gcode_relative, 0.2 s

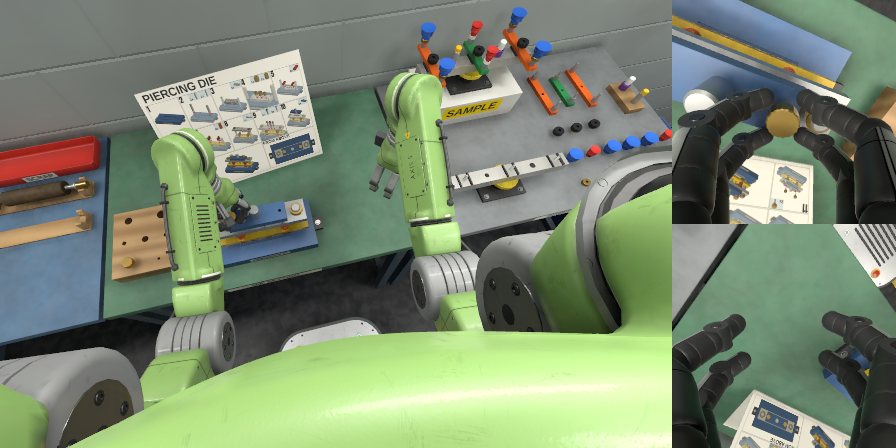R 446 -233 189, 0 0 -100, -72 70 -1, 60, tips 18 -38 146, 18 38 147, -18 38 147, -18 -38 147. L 448 162 153, 0 0 -100, -35 94 0, 17, tips 18 17 147, 18 -16 146, -18 -17 146, -18 17 147. Base. Head -13 67. Camera 90 -14 847, 38 -9 -92, -23 -97 0

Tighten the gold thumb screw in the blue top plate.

T1 G91 G1 X0.0 Y0.0 Z0.0 A0.0 B0.0 C0.0 S60.6
T2 G91 G1 X0.1 Y1.1 Z-0.8 A0.1 B0.0 C22.1 S18.4
